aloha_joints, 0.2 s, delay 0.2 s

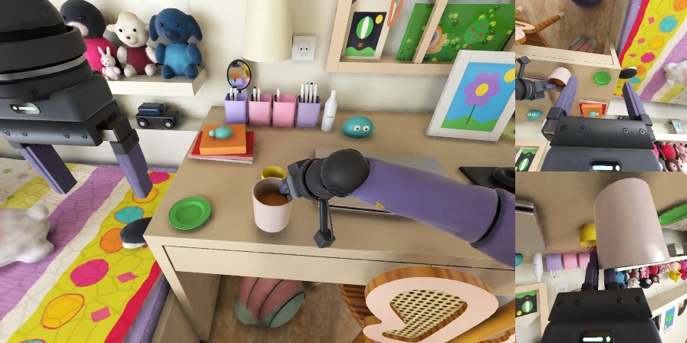R joints 84 35 -86 97 -124 52 -138, 483 -30 106, 56 36 -74, -50 87 5, 7. L joints -8 137 41 114 -41 86 -134, 282 166 298, 0 0 -100, 0 100 0, 68. Torso joints 330. Camera 135 6 445, 76 6 -65, 8 -100 0
[-0.142, 2.393, 0.713, 1.988, -0.720, 1.509, -2.346, 1.00, 1.464, 0.606, -1.505, 1.691, -2.173, 0.916, -2.410, 0.11, 0.330]

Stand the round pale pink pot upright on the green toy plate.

[-0.142, 2.393, 0.712, 1.989, -0.720, 1.508, -2.346, 1.00, 1.504, 0.309, -1.501, 1.490, -2.205, 0.987, -2.324, 0.00, 0.330]
